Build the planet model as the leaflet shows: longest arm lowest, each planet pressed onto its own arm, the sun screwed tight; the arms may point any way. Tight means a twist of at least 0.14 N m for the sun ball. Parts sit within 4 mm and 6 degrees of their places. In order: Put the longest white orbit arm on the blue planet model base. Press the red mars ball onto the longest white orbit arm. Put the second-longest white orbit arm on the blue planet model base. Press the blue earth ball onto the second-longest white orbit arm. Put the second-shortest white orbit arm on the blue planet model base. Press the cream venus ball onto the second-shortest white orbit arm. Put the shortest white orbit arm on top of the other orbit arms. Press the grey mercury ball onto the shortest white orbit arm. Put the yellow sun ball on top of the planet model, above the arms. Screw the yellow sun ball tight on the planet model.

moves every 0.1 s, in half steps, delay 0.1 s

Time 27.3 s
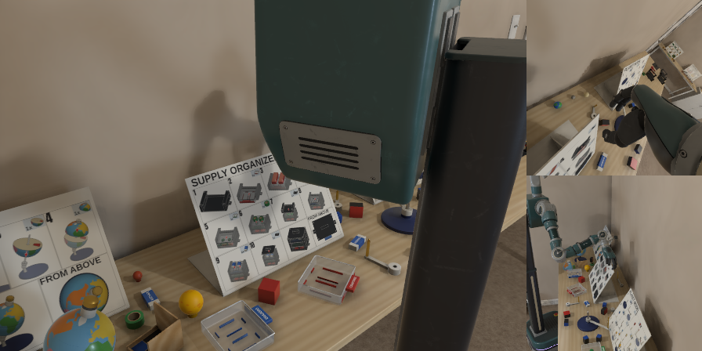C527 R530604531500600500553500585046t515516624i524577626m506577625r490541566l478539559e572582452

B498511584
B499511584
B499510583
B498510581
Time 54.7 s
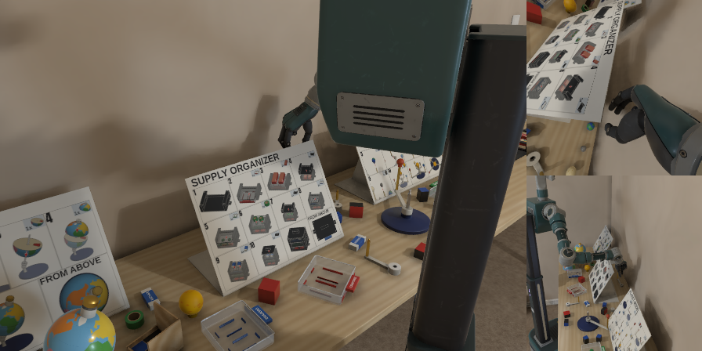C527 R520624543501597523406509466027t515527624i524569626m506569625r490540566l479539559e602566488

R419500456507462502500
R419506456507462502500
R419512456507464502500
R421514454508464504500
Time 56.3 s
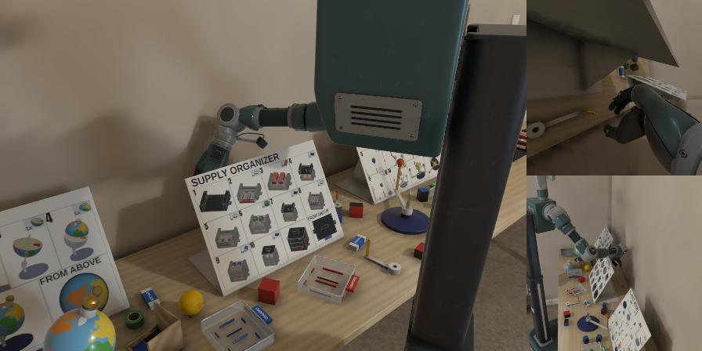C527 R455645510465591520482514403030t515524625i524569625m506569626r490540566l478539560e548582494

R491520492
R499508496
R501500497501500502500
R501498497
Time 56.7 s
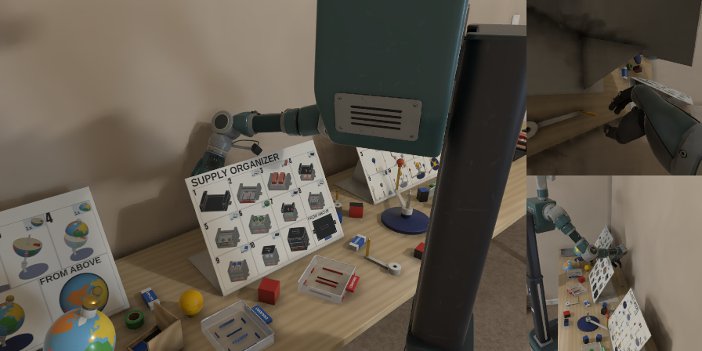C527 R453649509464591519485514402030t515524625i524569625m506569626r490540566l478539560e543583492

R501498497500500500500
hold
Re498488513
Re502474527
Re502466533
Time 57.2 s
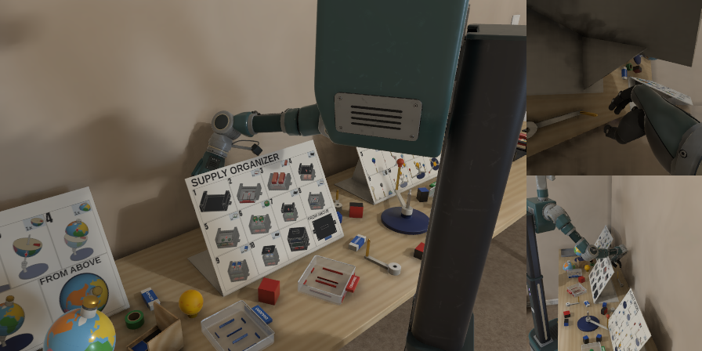C527 R453649508463591519485514402030t515524625i524569625m506569626r490540566l478539560e543582493

Re499466532
Re497466530
Re496466528
Re494466527
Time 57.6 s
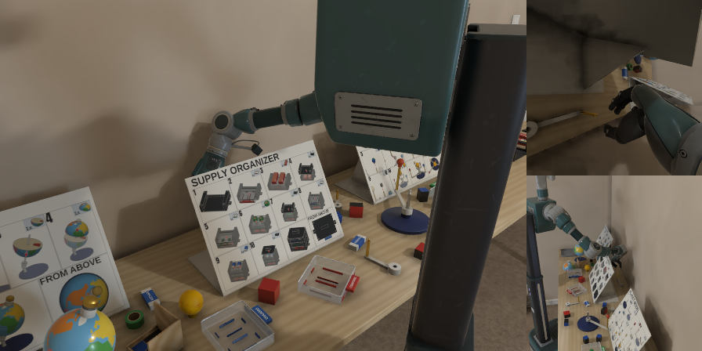C527 R453649509463591519485515402030t515524625i524569625m506569626r490540566l478539560e544575500

Re491468524
Re490470522
hold
hold
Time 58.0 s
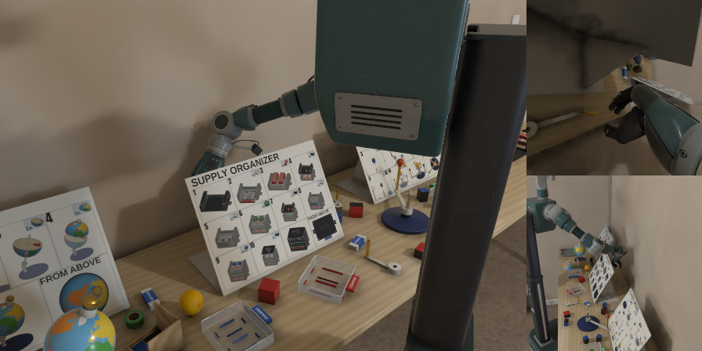C527 R453649509463591519485515402030t515524625i524569625m506569626r490540566l478539560e543568505

hold
R503508497
R504520499
R506538500e484514488
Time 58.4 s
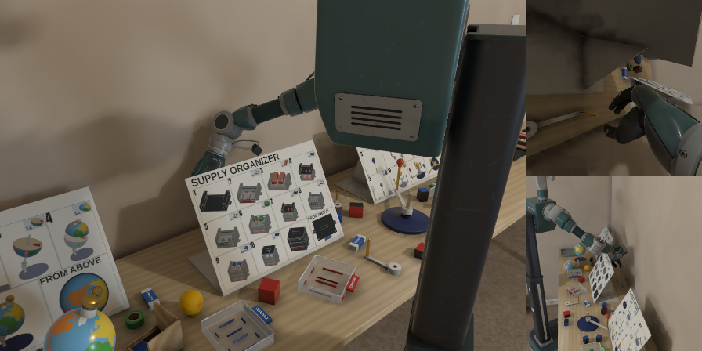C527 R453649509463591519485514402030t515524625i524569625m506569626r490540566l478539560e543567505

R506550500
R504548501
R501540497t500504500i500497500m500496500
R501526497t500506500i500495500m500494500
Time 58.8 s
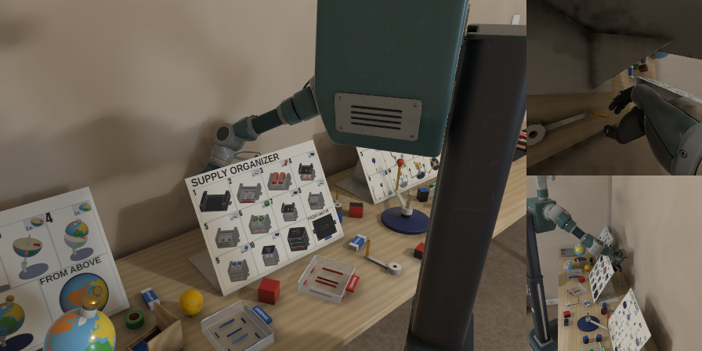C527 R454659510463591519485514402030t515524625i524569625m506569626r490540566l478539560e539571502

R501516497t500506500i500495500m500494500
Rt500505500i500495500m500494500
Rt500504500i500495500m500494500
R501498497t500505500i500495500m500494500
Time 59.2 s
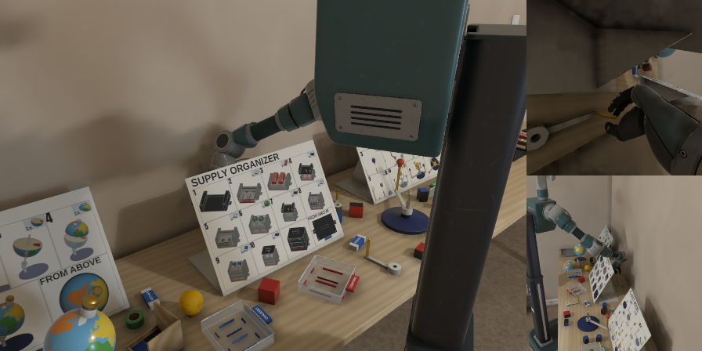C527 R454663509463591519485514402017t515531625i524564625m506562626r490540566l478539560e537573500

Rt500505500i500495500m500494500
Rt500505500i500494500m500494500
Rt500505500i500494500m500494499
Rt500505500i500494500
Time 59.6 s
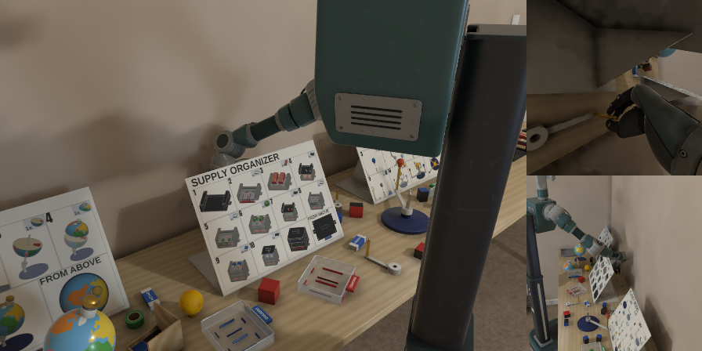C527 R454663510463591519485514402005t515537625i524557626m506554626r490540566l478539560e537573500

Rt500505498i499498499
Rt501513495i498495497m499495497r500500498l500500498
Rt502520492i498492496m499491495r500500497l501500497
Rt502519492i498490496m499491495r500500497
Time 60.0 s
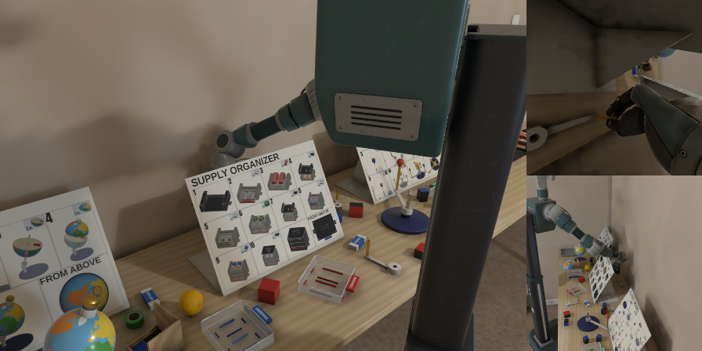C527 R454663510463591519485514402000t515539624i524555626m506552626r490540566l478539559e537573500

Ri498488495r500500497l501501497
Ri497489496m500494497r500500497
Rt500509496i499496498m500495497r500500497l500500498
R503498497r500500497l500500498
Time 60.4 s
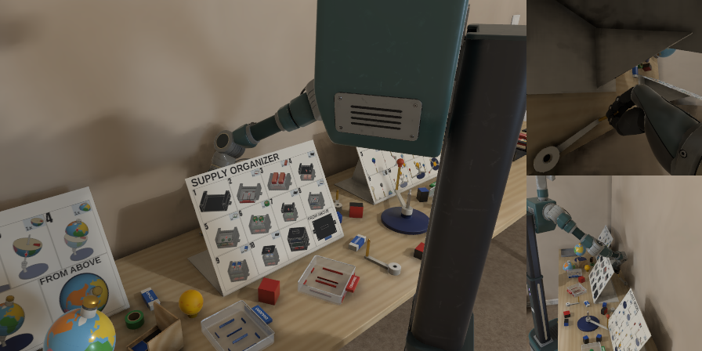C527 R454663509463591519485514402000t517546622i523551624m506548624r490540562l479540556e537573500

R505498496t500510496i499495498l500500498
Rr500501497l500501498
Ri498494498m500494497l500501498
hold
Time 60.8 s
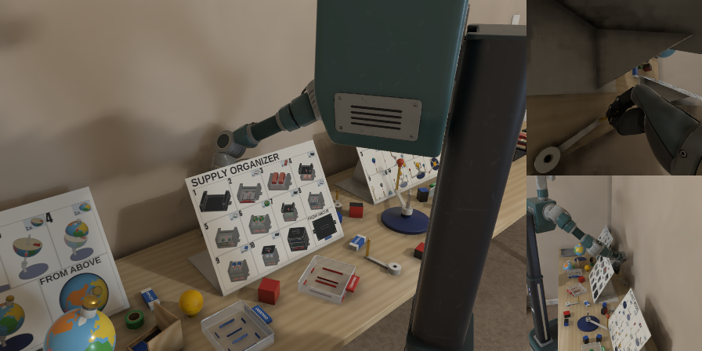C527 R455663509463591519485514402000t516547622i524552624m506549623r490540559l479540553e538573500

Rt501511495r499501499l500501499
R501496497l500501499
R501492497t500511495m499493496r500501499
R502488499r500501499
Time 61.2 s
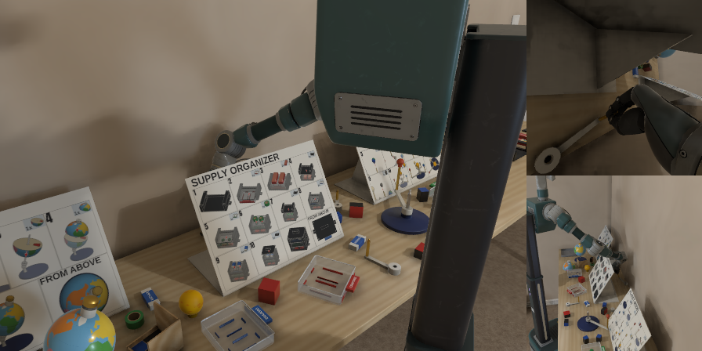C527 R455663509463591519485514402000t517547622i524551624m506549624r490541557l478542551e538573500

R504484501500502500500r500502499
R509482503500504500500i498493497m500493497
R517482507500506500500
R519484507500506500500
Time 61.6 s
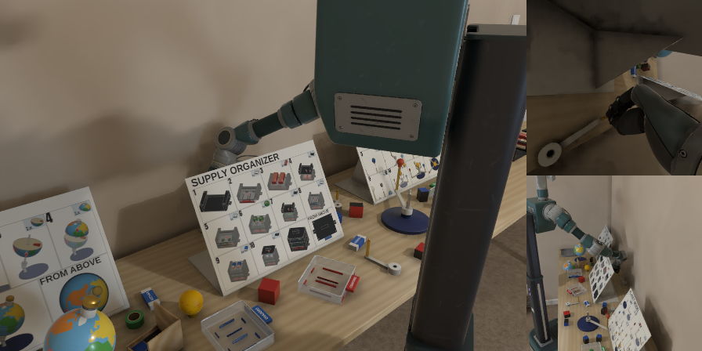C527 R455661510464591519484514402000t516547622i524552625m506548624r490543556l478542551e540572502

R514490504500506500500t501512495
R509494501
hold
Ri497492497
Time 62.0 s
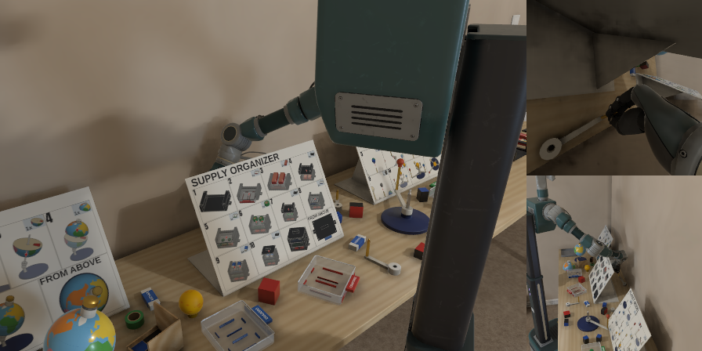C527 R458658512465591521480514403000t516547622i524552625m506548624r490543556l478542551e544570503

hold
hold
R502498499502500499500i498491496
R502498499503498495500
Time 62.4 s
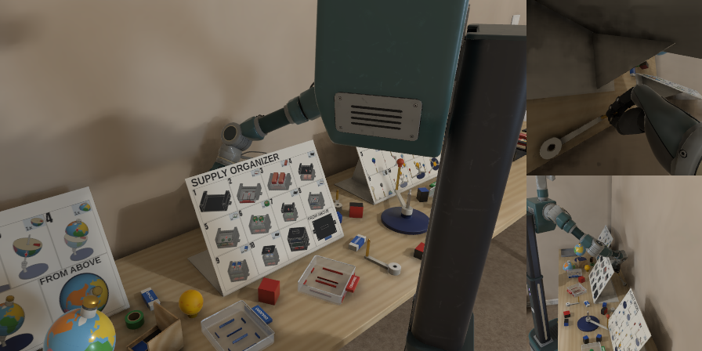C527 R458658512465591521480514403000t516547622i524553625m506548624r490543556l478542551e544570503

R504498499503496491500
R503500497507494487500
R503502497509494482500
R501502497512494479500
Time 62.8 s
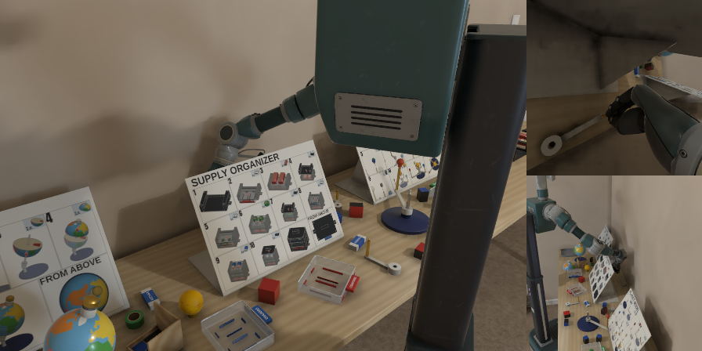C527 R459659512471593523485519403000t516547622i524552625m506548624r490543556l478542551e542569504

R501502497514492479500
R503504497515490481500
R503506495513490481500
R500506494513492481500
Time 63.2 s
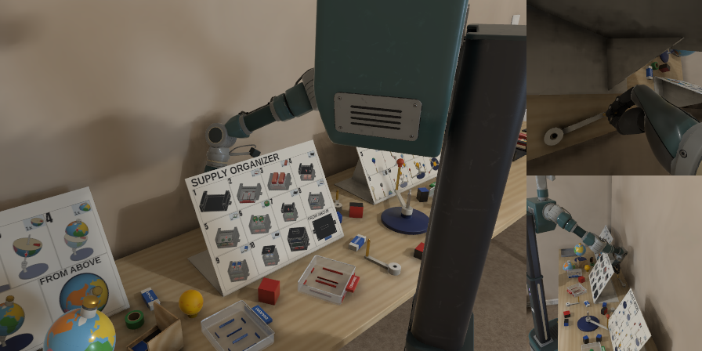C527 R460660513483594531494531405000t516547622i525552625m506548624r490543556l478542551e536568503

R500504494516492483500e462492493
R500506494517490482500
R503506495514492485500
R502506493511494488500
